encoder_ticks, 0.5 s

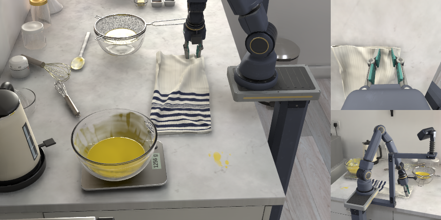R joints 20 28 -36 139 41 9 -7, 276 -272 22, -1 -26 -97, -100 -9 3, 29. Camera 441 1156 879, -4 -79 -62, -100 4 0
2274,2361,1641,3627,2519,2150,1974,29

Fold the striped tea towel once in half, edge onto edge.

2287,2357,1648,3631,2518,2146,1966,30
